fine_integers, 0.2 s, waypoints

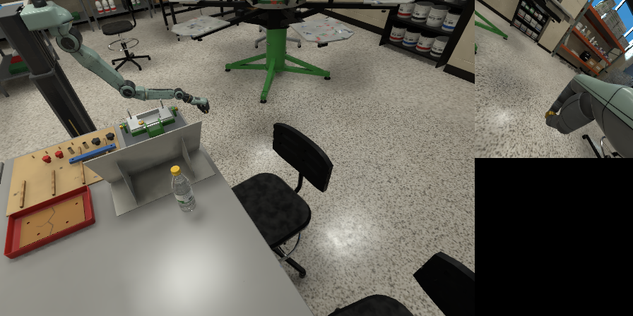R 765 -92 579, 22 -5 -97, 94 -24 23, 0, tips 19 43 149, 22 64 151, 8 54 75, -13 52 68. Base. Camera 400 -1791 1747, 23 67 -71, 92 -39 -7
76483,-9213,57865,23373,18101,2131,0,1931,4348,14867,2212,6354,15072,837,5421,7548,-1340,5214,6776,0,0,0

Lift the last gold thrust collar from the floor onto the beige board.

76487,-9215,59253,23374,18105,2129,0,2100,5638,14473,2369,5153,14673,837,5421,7548,-1340,5214,6777,1,0,-1
